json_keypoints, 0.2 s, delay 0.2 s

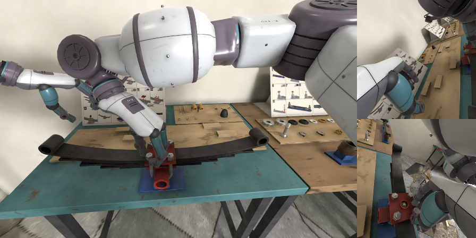R 543 52 124, 0 0 -100, -61 -79 0, 22, tips 21 37 153, 33 79 155, 9 79 154. L 719 297 169, 17 -20 -97, -63 73 -26, 57, tips 21 -19 153, 30 -97 155, 6 -96 155. Base. Head -4 31. Camera 271 -7 392, 85 -6 -52, -7 -100 0
{"right": {"points": [542.3, 51.9, 243.6, 555.3, 68.2, 123.6, 529.7, 34.9, 123.6], "thumb": [21.3, 36.8, 153.1], "index": [33.4, 78.9, 155.0], "middle": [9.0, 79.5, 154.3]}, "left": {"points": [698.4, 321.1, 285.1, 694.6, 325.6, 159.2, 743.1, 269.2, 179.3], "thumb": [21.3, -19.0, 152.9], "index": [29.9, -96.7, 154.8], "middle": [5.8, -96.1, 154.7]}, "base": [0.0, 0.0, 0.000], "head": [-0.070, 0.542]}

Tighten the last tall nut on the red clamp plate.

{"right": {"points": [542.4, 52.4, 243.9, 552.1, 64.7, 123.9, 532.9, 39.7, 123.9], "thumb": [21.3, 41.8, 153.1], "index": [33.4, 72.5, 154.8], "middle": [9.1, 74.5, 154.3]}, "left": {"points": [698.0, 321.8, 285.3, 694.3, 326.1, 159.4, 742.6, 270.0, 179.5], "thumb": [21.3, -19.3, 152.8], "index": [29.8, -96.6, 154.8], "middle": [5.8, -96.0, 154.7]}, "base": [-0.1, -0.1, 0.000]}
